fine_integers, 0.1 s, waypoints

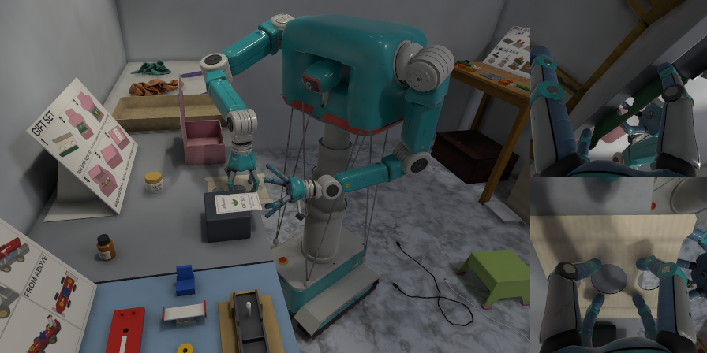R 431 5 774, 0 -1 -100, -28 96 -1, 65, tips 0 -40 123, 40 0 123, 0 39 123, -39 0 123. L 369 39 744, 88 -48 -1, 48 88 0, 126, tips 0 72 123, 96 0 108, 0 -72 123, -96 0 109. Base. Camera 929 722 1365, -54 -65 -54, -78 62 3
43087,451,77417,-4446,31085,-174,6489,0,-3955,12315,3989,0,12301,0,3874,12262,-3926,0,12300,36928,3931,74445,3993,15422,-3893,12610,0,7239,12318,9630,0,10847,0,-7246,12280,-9616,0,10865,0,0,0

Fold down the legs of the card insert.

43017,383,76160,-4454,31139,-275,6619,0,-3928,12285,4013,0,12342,0,4073,12353,-3959,0,12344,36918,4008,74371,3982,15435,-3904,12610,0,7244,12316,9584,0,10873,0,-7160,12292,-9527,0,10908,2,2,-5
